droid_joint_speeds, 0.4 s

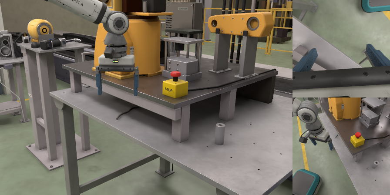R joints 64 23 95 0 62 -64, 296 -483 215, 0 0 -100, 0 100 0, 110. Torso joints 505. Camera -626 -639 505, 95 6 -32, 7 -100 0

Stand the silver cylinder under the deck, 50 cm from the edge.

[0.21, 0.31, -0.41, 0.39, 0.36, 0.37, 0.00, 0.000]
